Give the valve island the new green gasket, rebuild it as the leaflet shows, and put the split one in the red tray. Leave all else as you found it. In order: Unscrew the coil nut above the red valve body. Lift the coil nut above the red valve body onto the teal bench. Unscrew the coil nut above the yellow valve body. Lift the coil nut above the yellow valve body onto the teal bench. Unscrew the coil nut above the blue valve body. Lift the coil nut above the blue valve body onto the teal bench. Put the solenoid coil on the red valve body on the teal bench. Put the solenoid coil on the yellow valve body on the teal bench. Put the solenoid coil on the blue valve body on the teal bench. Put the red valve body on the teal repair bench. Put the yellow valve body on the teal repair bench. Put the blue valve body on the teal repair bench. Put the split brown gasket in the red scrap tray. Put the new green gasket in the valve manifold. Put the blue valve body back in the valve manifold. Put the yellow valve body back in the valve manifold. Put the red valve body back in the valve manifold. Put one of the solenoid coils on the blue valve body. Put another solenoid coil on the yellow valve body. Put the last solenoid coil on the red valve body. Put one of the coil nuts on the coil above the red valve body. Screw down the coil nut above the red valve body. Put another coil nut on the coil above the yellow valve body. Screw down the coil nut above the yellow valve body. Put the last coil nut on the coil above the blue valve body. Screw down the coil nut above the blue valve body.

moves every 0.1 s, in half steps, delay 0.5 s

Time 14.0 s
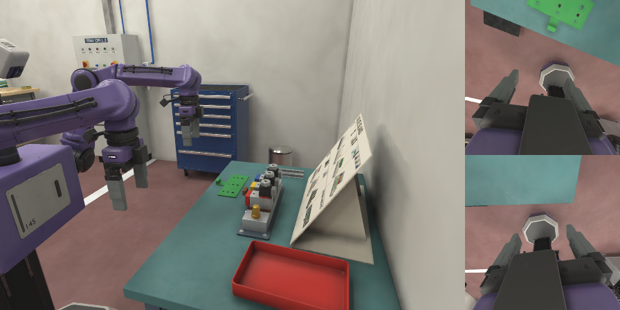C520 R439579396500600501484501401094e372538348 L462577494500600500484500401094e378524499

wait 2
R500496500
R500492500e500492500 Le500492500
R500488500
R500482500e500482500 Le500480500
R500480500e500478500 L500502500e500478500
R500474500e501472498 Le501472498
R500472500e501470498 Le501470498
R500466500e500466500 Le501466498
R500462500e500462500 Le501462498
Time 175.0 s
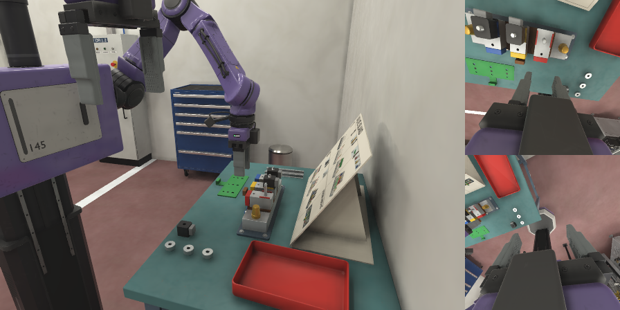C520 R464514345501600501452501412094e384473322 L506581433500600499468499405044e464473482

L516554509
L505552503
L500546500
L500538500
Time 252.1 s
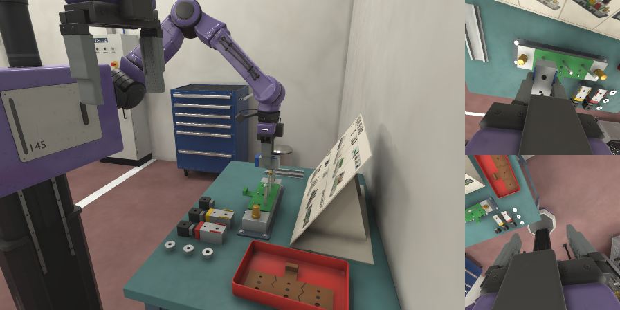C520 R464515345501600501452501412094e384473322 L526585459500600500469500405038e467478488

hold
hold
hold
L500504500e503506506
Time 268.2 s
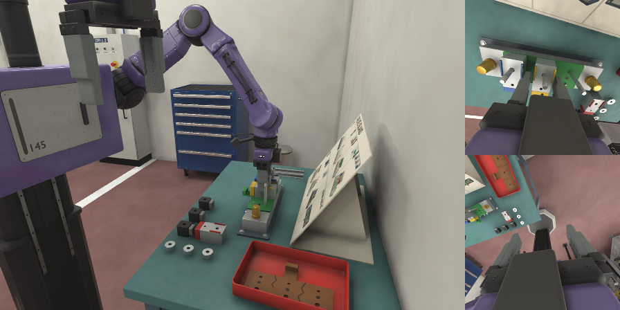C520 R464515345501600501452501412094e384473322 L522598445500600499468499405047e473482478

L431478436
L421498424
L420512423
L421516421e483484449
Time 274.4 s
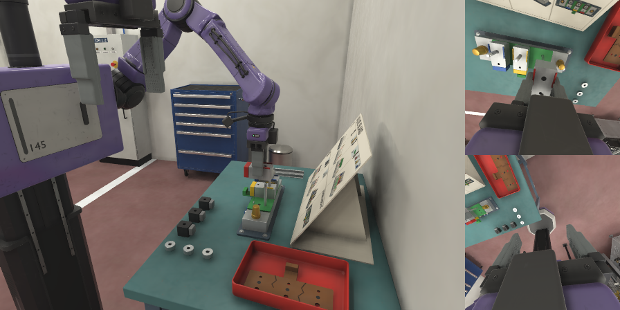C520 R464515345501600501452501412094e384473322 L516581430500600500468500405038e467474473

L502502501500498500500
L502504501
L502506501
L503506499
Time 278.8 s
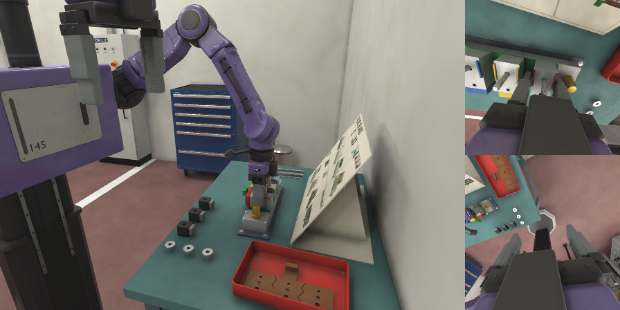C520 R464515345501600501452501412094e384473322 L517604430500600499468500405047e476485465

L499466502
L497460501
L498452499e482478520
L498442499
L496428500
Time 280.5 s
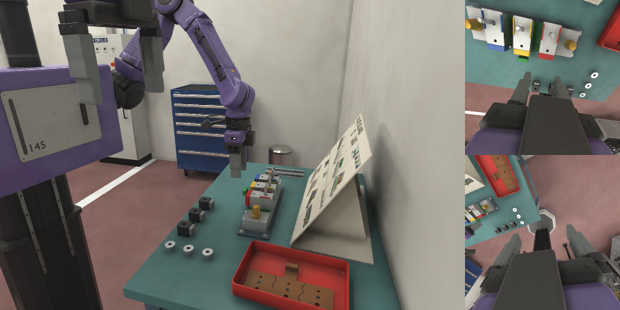C520 R464514345501600501452501412094e384473322 L500584437501600499468500405047e458468476

L464570512
L479570504
L490568501
L496564500
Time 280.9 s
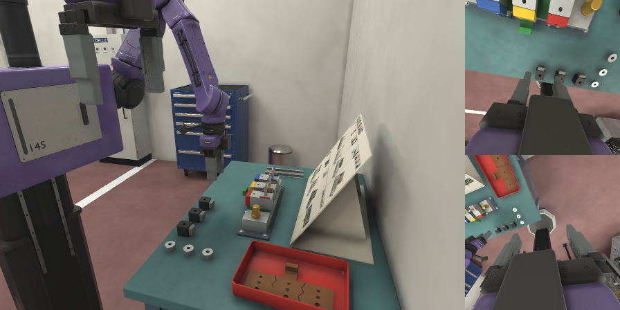C520 R464514345501600501452501412094e384473322 L483590444501600499468500405047e452464476

L497558501
L499548502
L499538502
L502530501
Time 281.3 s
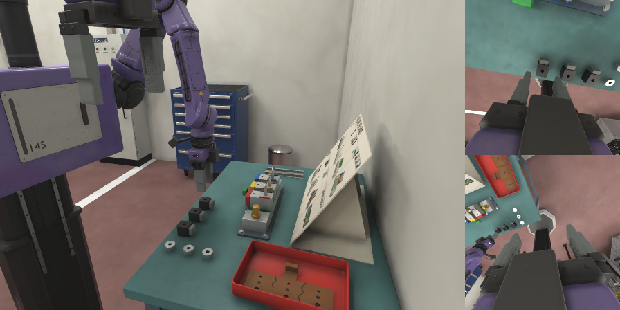C520 R464515345501600501452501412094e384473322 L476601446500600500468500405047e456467466

L502522501
L500514500
hold
hold
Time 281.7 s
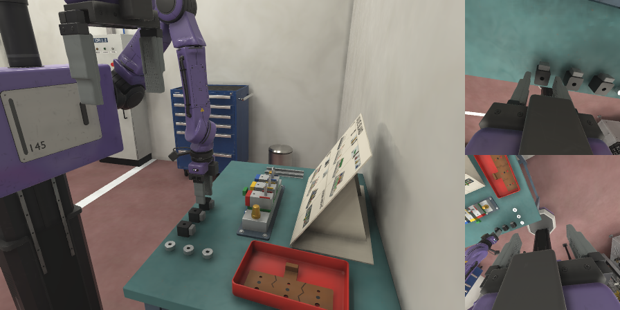C520 R464515345501600501452501412094e384473322 L475611446500600500468500405047e463473457

hold
L500500500500500500493
hold
hold
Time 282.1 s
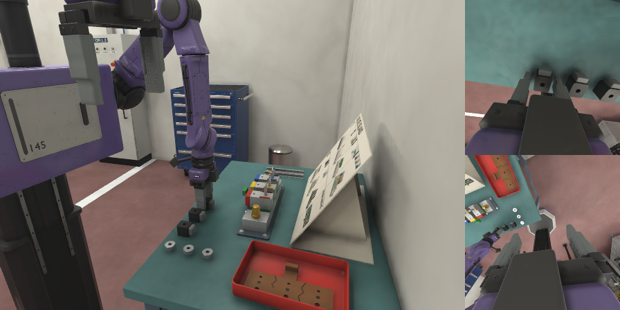C520 R464515345501600501452501412094e384473322 L475615446500600500468500405047e466477453

L500498500500500500493
hold
L500500500500500500493
L500500500
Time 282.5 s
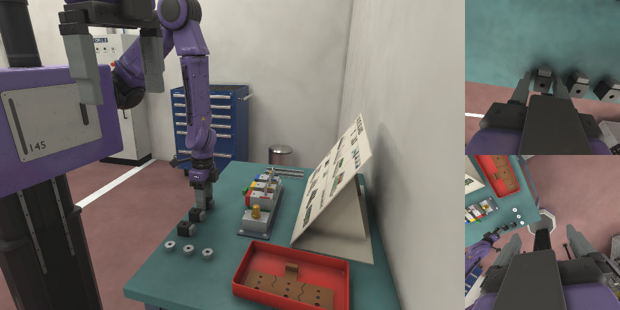C520 R464514345501600501452501412094e384473322 L475615446500600500468500405040e466477453

L500500500500500500493
hold
hold
L500500500500500500504
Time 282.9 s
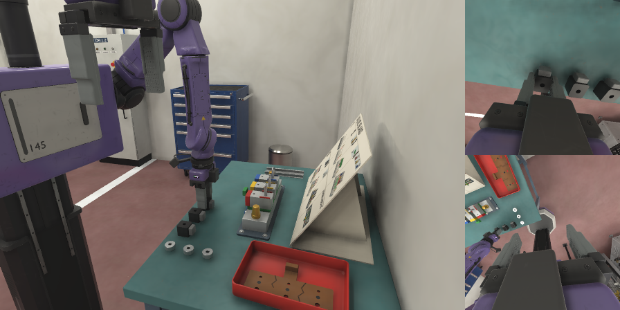C520 R464515345501600501452501412094e384473322 L475615446500600500468500405029e466477453

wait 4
L500488500
L498476499
L498456499
L497440501
L500420500e450444582
L502406501
L514398503
L528398504
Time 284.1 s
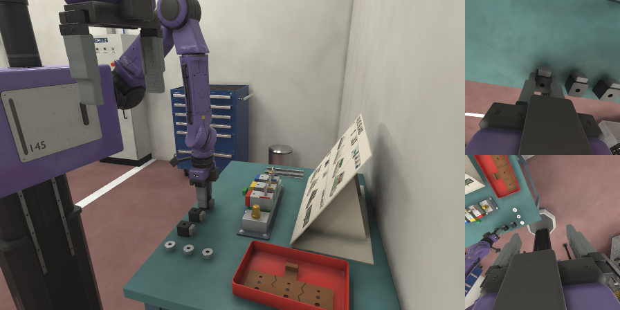C520 R464515345501600501452501412094e384473322 L475614446500600499468500405029e465476454

L551408508
L572422511
L591442514
L604460519
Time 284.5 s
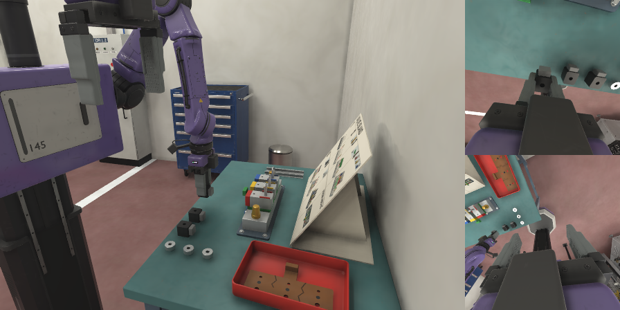C520 R464515345501600501452501412094e384473322 L475602446500600499468499405029e458467466

L611474523
L612482526e544532524
L607486526
L604488524
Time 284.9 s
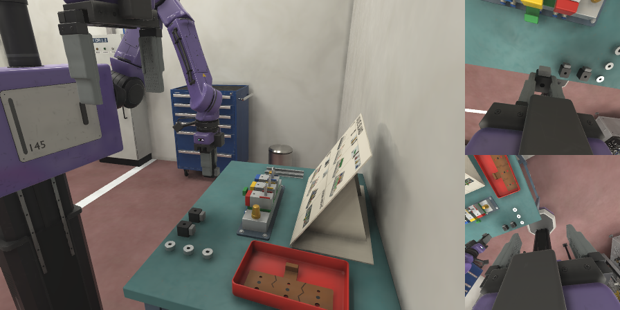C520 R464514345501600501452501412094e384473322 L484585448500600499468499405029e449463484

L597490523
L589490520
L582494518
L575498514
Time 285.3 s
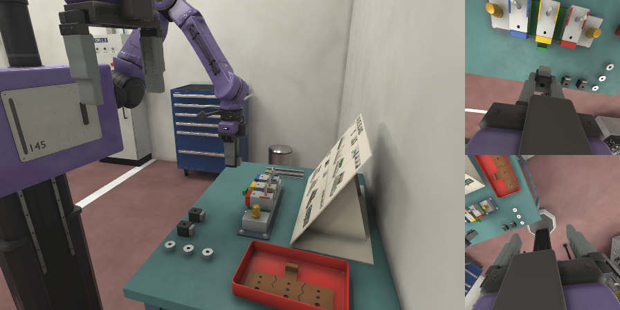C520 R464515345501600501452501412094e384473322 L500581450500600499468499405029e453467487

L564508513
L551518511
L535528508
L518530505
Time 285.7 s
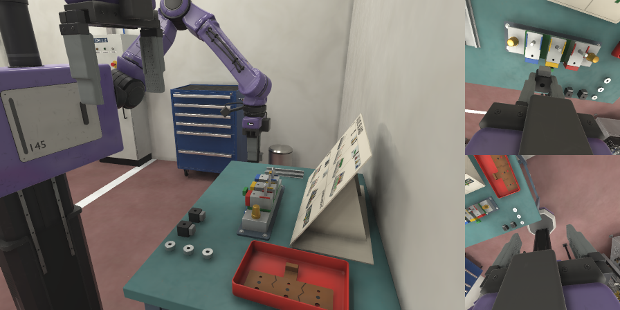C520 R464514345501600501452501412094e384473322 L516579454500600499468499405029e461472489

L506528501
L502520501e510512503
L500512500
L500506500
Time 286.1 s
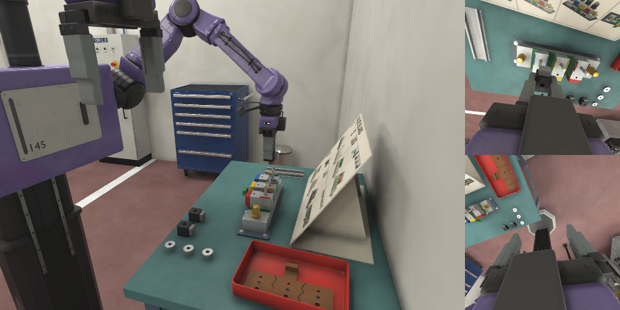C520 R464515345501600501452501412094e384473322 L528580456500600500468499405029e467477488

hold
hold
hold
hold
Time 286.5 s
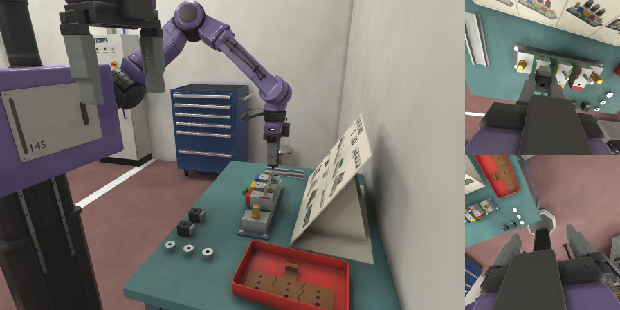C520 R464515345501600501452501412094e384473322 L530585457500600500468500405029e470481488

L500502500
L500504500
L500506500
L498506499
L498508499
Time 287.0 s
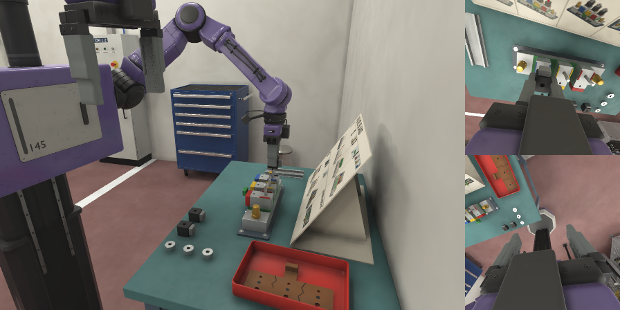C520 R464515345501600501452501412094e384473322 L530586457500600500468500405029e470481488

L497508501
L498506499
L500504500
hold
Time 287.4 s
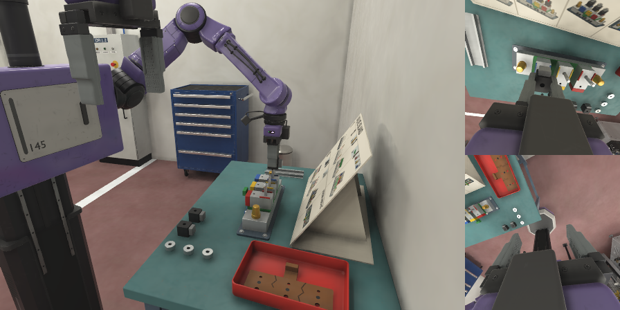C520 R464515345501600501452501412094e384473322 L530586457500600500468500405029e470481488

L500500500
hold
hold
L500502500
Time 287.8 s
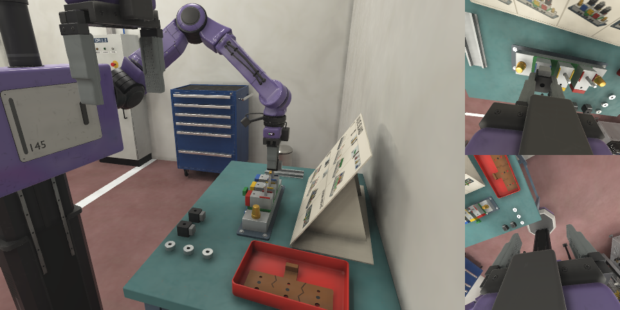C520 R464515345501600501452501412094e384473322 L530588457500600500468500405029e471482487

L500508500
L500516500
L498522499
L498526499
L497526501
L500522500
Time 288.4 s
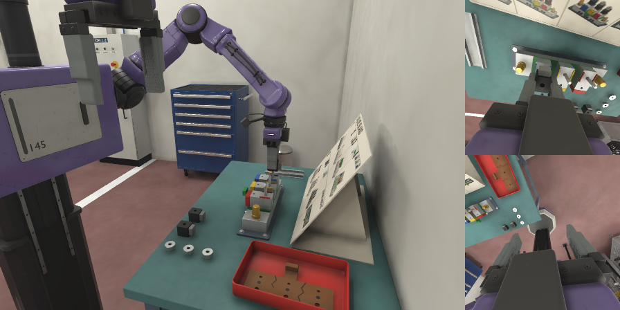C520 R464514345501600501452501412094e384473322 L530588457500600500468500405029e471482487

L500518500
L500514500
L500510500
L500508500
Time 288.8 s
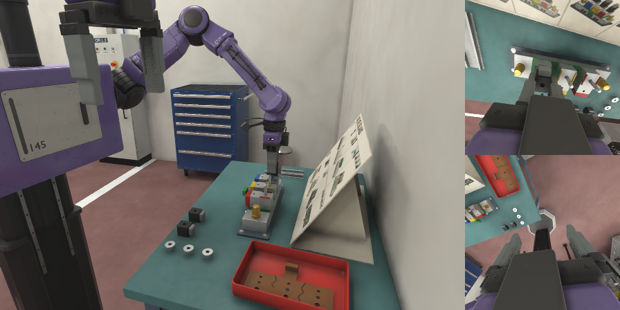C520 R464515345501600501452501412094e384473322 L530593457500600500468500405029e473484486

L500508500
hold
hold
hold
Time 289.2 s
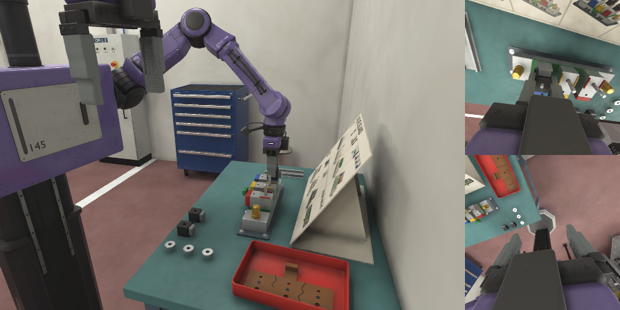C520 R464515345501600501452501412094e384473322 L530595457500600500468500405029e474485486

L498504499
L498502499500500500515
hold
hold
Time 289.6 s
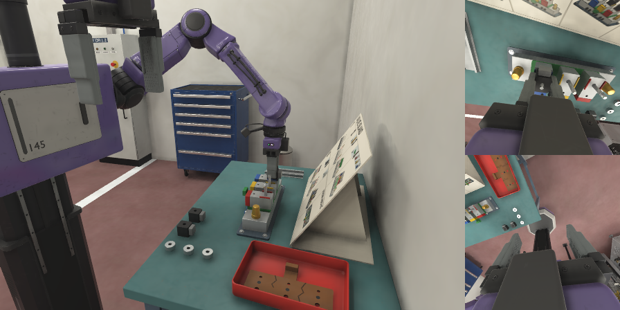C520 R464514345501600501452501412094e384473322 L530596457500600500468500405029e474485486

hold
hold
L499500502
hold
hold
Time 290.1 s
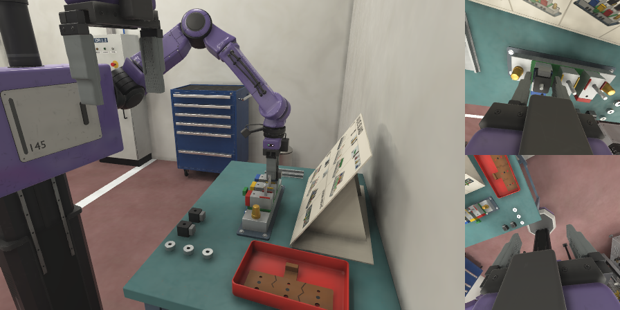C520 R464515345501600501452501412094e384473322 L530596457500600500468500405044e474485485

L500488500500500500506
L500478500
L500466500500500500497
L500458500
L498448499
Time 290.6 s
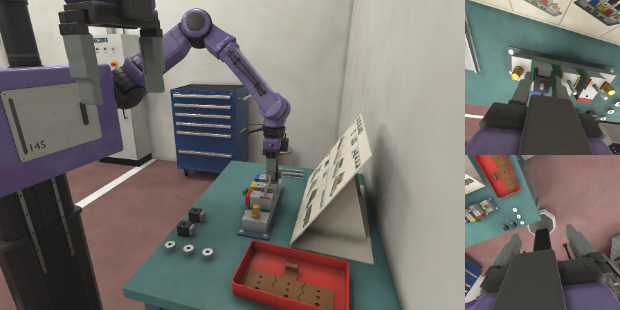C520 R464514345501600501452501412094e384473322 L530596457500600500468500405044e474485486

L491442495e474474513
L468446484
L441456469
L418478458
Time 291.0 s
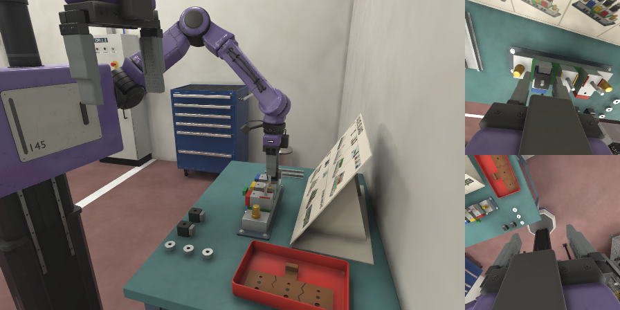C520 R464515345501600501452501412094e384473322 L530593457500600500468500405047e473484486

L403500452
L395514450
L392520451
L393520454e468470471
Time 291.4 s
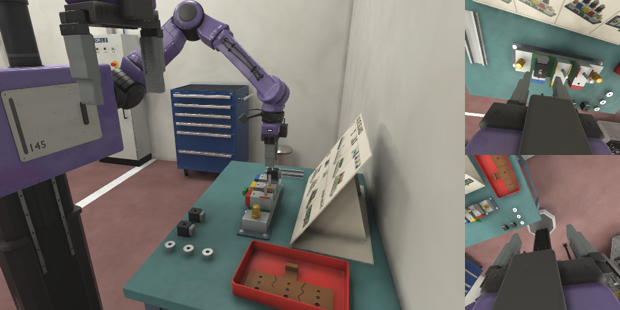C520 R464515345501600501452501412094e384473322 L527584456500600499468500405047e469479488

L394518456
L394518456
L395518455
L394520452
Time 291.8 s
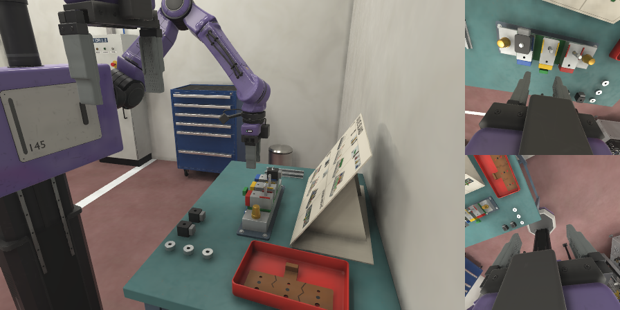C520 R464515345501600501452501412094e384473322 L509584447501600500468500405047e461470483

L395522450
L402532454
L415544459
L437560469
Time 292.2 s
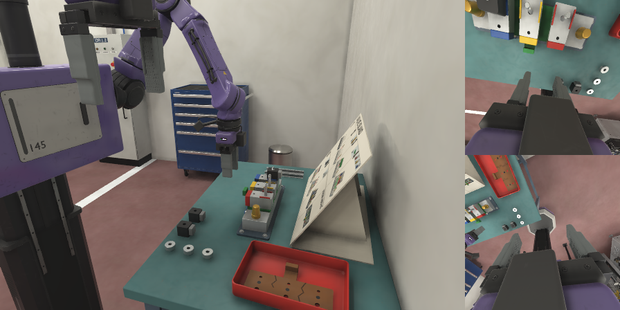C520 R464514345501600501452501412094e384473322 L494586441501600500468500405047e456467479

L457570478
L477572487
L490570494
L495564497
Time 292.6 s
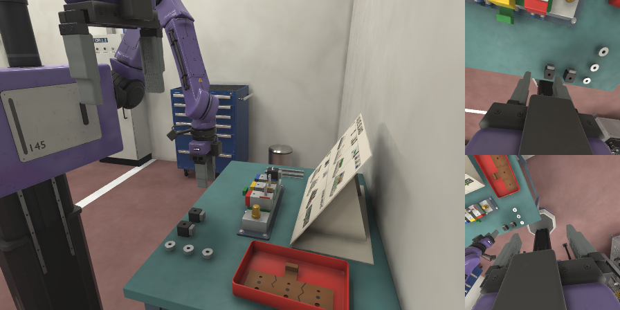C520 R464514345501600501452501412094e384473322 L477591433501600500468500405047e451463468

L496560500
L497550501
L499542502
L502530501
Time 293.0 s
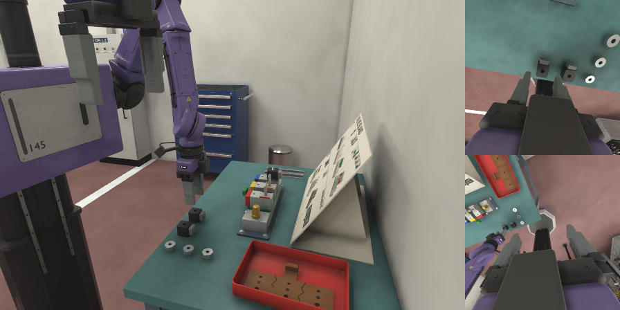C520 R464515345501600501452501412094e384473322 L470602429500600500468500405047e454467454

L502522501
L502512501
hold
L499502502
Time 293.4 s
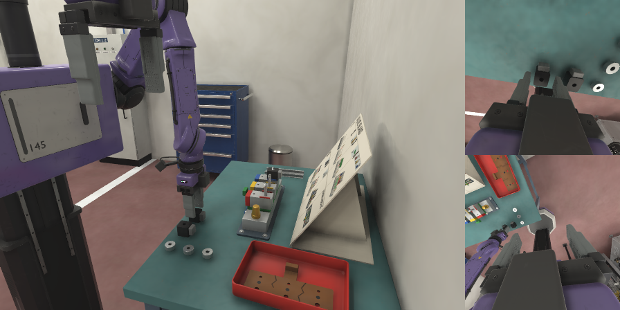C520 R464514345501600501452501412094e384473322 L469612429500600500469500405047e459474445

hold
hold
hold
L500500500500500500493
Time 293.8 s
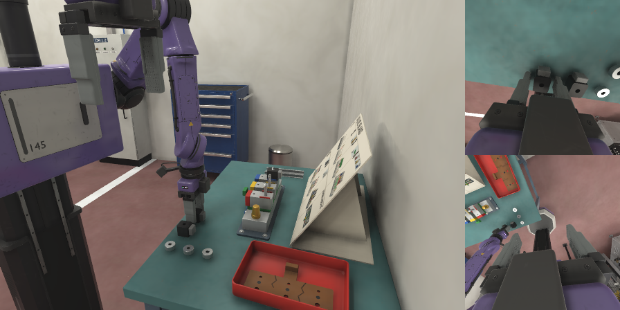C520 R464515345501600501452501412094e384473322 L469615429500600500468500405047e461477441

hold
L500500500500500500493
hold
L500500500500500500493
hold
L500500500500500500493
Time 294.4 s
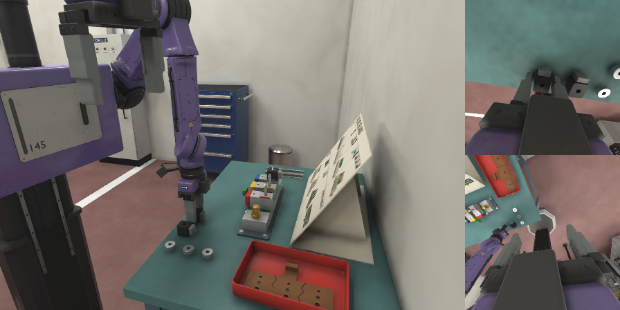C520 R464515345501600501452501412094e384473322 L469615430500600500468500405040e461478441

hold
hold
L500500500500500500504
hold
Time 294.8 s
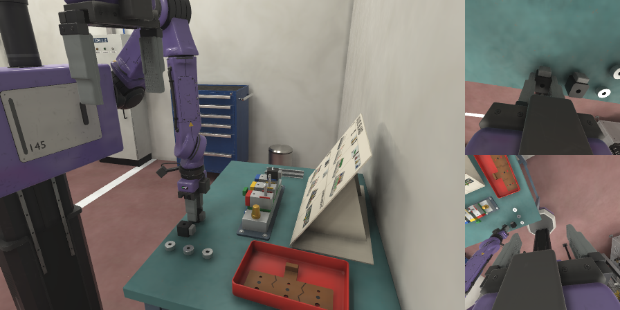C520 R464515345501600501452501412094e384473322 L469615430500600500468500405030e461478441

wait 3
L500488500
L500476500
L500458500
L498444499
L497428498e469448567
L498416499
L508406502
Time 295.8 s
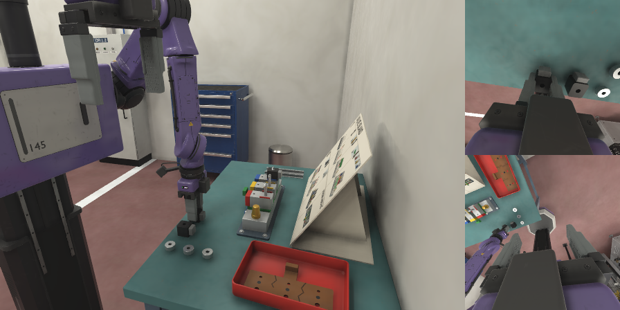C520 R464515345501600501452501412094e384473322 L469615430500600500468500405029e461478441

L521402507
L538406510
L555418512
L575436517
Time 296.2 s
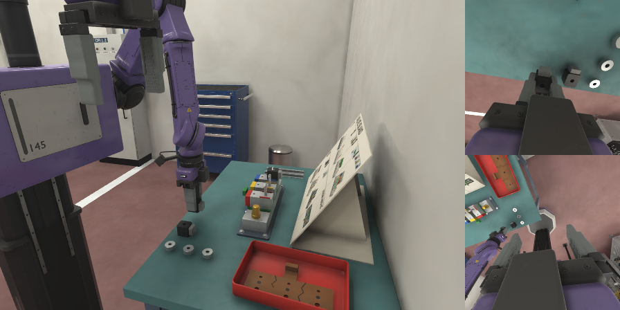C520 R464515345501600501452501412094e384473322 L469605429500600499468500405029e457471448

L589454520
L599470524
L601480525e536524534
L603484526
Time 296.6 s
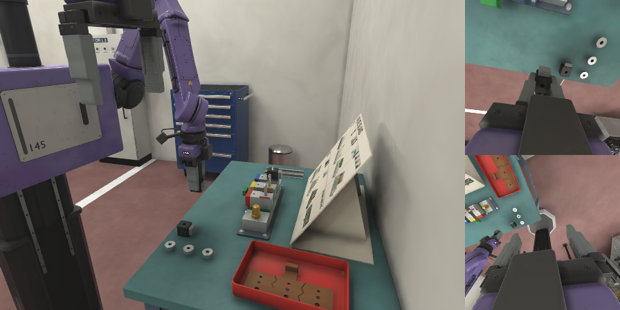C520 R464514345501600501452501412094e384473322 L473589430500600499468499405029e450463465

L604486524
L600486526
L596488524
L589490525
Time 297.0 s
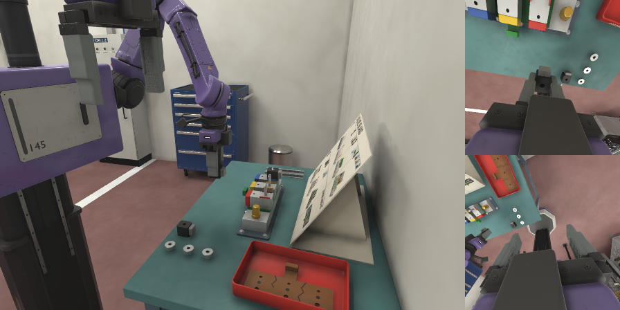C520 R464515345501600501452501412094e384473322 L488582434500600499468499405029e451463475

L582492521
L574498519
L566504517
L554514514
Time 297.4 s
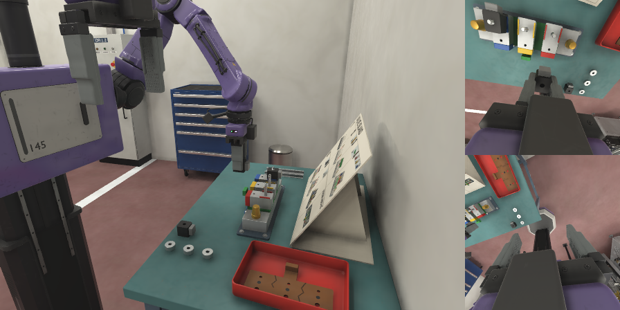C520 R464514345501600501452501412094e384473322 L505579437500600499468499405029e458468479

L542522512e529528502
L523526508
L511528504
L502524501
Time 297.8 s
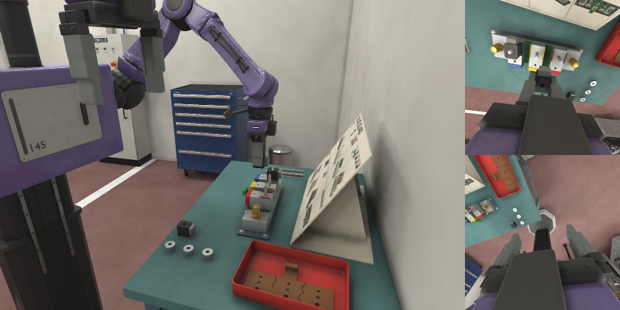C520 R464514345501600501452501412094e384473322 L518578441500600500468499405029e464473481

L500520500
L498512499
hold
hold
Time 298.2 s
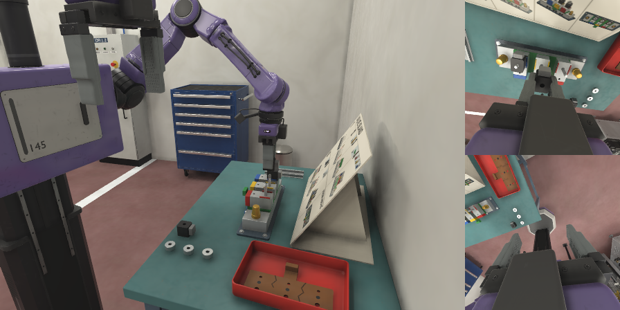C520 R464515345501600501452501412094e384473322 L525582443500600500468500405029e469477480

hold
L499500502
L500502500
L502504501
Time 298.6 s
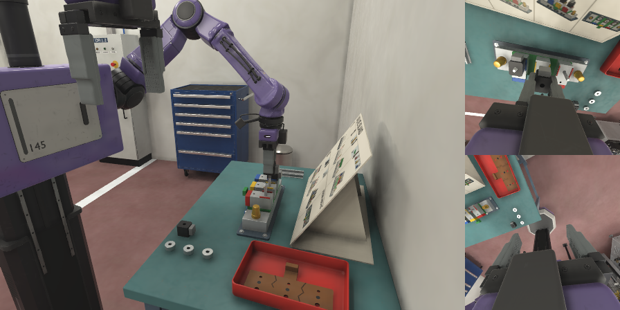C520 R464515345501600501452501412094e384473322 L525585443500600500468500405029e470479480

L502506501
L500508500
L498508499
L498508499
L500506500
L500504500
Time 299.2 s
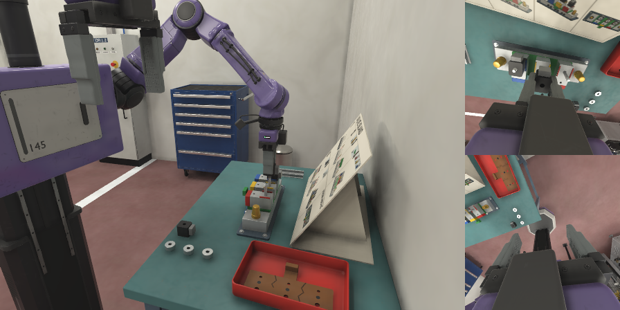C520 R464515345501600501452501412094e384473322 L525586443500600500468500405029e470479480

hold
L500500500
hold
hold
